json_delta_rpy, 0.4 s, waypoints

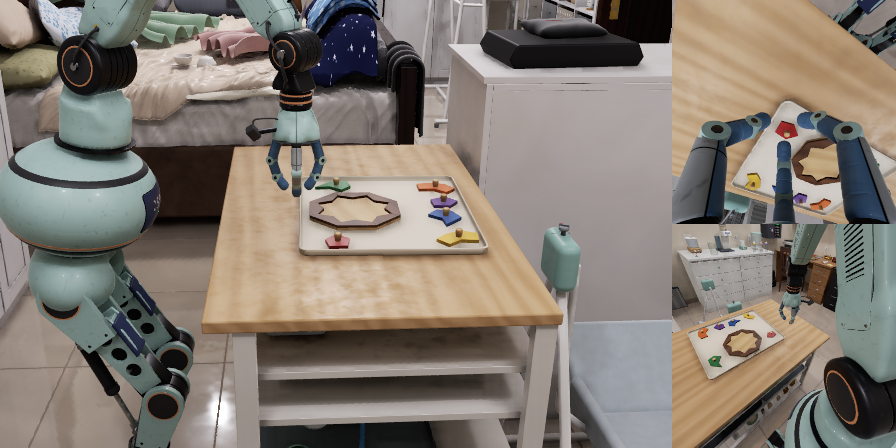R 374 -225 154, -1 0 -100, 0 100 0, 36, tips 0 -26 146, 22 13 147, -22 13 147. Base. Camera 368 -1632 661, 5 92 -39, 100 -5 1

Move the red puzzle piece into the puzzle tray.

{"arm": {"position": {"x": 85.7, "y": 56.0, "z": -77.2}, "rotation": {"roll": 0.1, "pitch": -0.3, "yaw": 0.0}, "thumb": {"thumb_x": 0.0, "thumb_y": -0.5, "thumb_z": 0.4}, "index": {"index_x": 0.3, "index_y": 0.3, "index_z": 0.1}, "middle": {"middle_x": -0.3, "middle_y": 0.3, "middle_z": 0.1}}, "base": {"forward": -0.2, "left": 0.0, "turn_left": 0.0}}
